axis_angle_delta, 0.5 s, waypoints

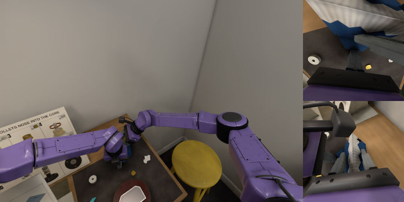R 559 -22 57, 8 72 -69, 100 -9 2, 47. L 472 0 17, -1 0 -100, -19 -98 0, 0. Base. Camera 128 -31 669, 72 -28 -64, -36 -93 0

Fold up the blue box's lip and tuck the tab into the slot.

right position: -0.3 0.1 -0.4; rotation: -0.08 0.96 0.28 1.2; gripper: 4.6
left position: 0.7 0.0 0.6; rotation: -0.18 -0.98 0.00 21.8; gripper: 0.0
base: 0.0 0.0 0.0
